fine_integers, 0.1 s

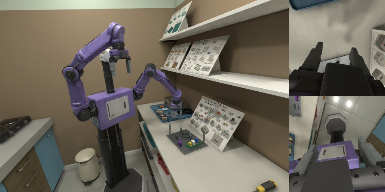R 351 -74 598, 0 0 -100, 0 -100 0, 94. L 353 472 115, 0 0 -100, 80 60 0, 64. Base. Camera 975 -497 682, -70 65 -30, 70 71 -8
35124,-7432,59784,-31382,-39,-72,9400,35311,47214,11524,-14052,-28089,-7,6372,0,0,0

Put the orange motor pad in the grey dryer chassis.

35109,-7397,59790,-31368,-42,-93,9400,28966,51677,11115,-10224,-29575,-41,6372,-1,-3,1
